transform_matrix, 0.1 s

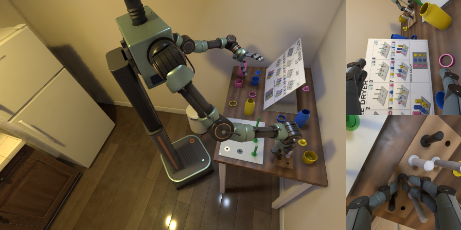R 468 -523 46, 13 3 -99, 98 -12 13, 20, tips 0 -19 145, 12 18 146, -12 19 146. L 640 -38 215, 16 -88 -44, -35 36 -86, 126, tips 0 75 145, 12 -74 147, -12 -74 147. Base. Camera -36 -755 994, 7 63 -77, 90 -37 -23
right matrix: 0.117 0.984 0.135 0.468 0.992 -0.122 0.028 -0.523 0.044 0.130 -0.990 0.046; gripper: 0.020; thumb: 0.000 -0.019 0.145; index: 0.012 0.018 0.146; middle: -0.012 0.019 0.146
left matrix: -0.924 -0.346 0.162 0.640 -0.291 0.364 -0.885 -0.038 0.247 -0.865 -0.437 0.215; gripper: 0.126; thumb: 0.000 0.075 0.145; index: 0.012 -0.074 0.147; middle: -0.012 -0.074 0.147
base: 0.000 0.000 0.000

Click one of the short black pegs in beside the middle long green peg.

right matrix: 0.118 0.984 0.135 0.467 0.992 -0.122 0.028 -0.523 0.044 0.130 -0.990 0.046; gripper: 0.014; thumb: 0.000 -0.016 0.145; index: 0.012 0.015 0.146; middle: -0.012 0.016 0.147
